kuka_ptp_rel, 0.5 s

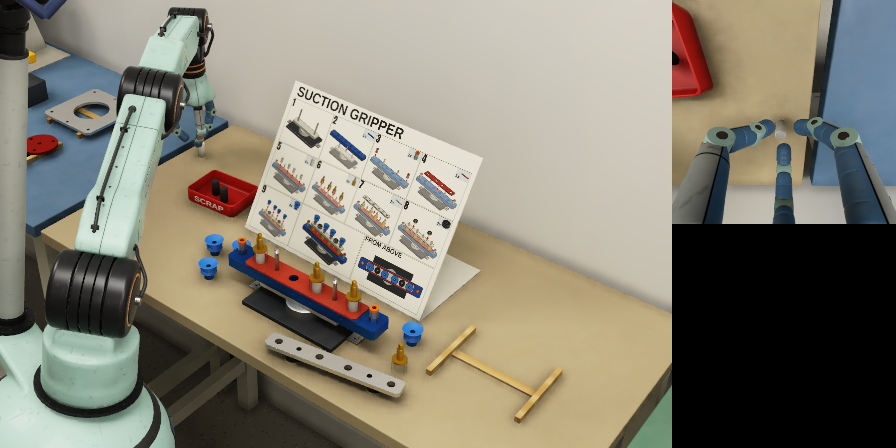R joints -51 56 37 -8 81 -24, 419 523 903, -1 0 -100, 24 97 -1, 26, tips 0 -21 146, 18 11 146, -18 10 147. Torso joints 191. Base. Camera -428 -1112 1966, 49 65 -58, 81 -59 2

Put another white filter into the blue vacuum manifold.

PTP_REL {A1 0.80, A2 2.87, A3 -4.87, A4 0.12, A5 1.86, A6 -1.08}
GRIP(26.4)
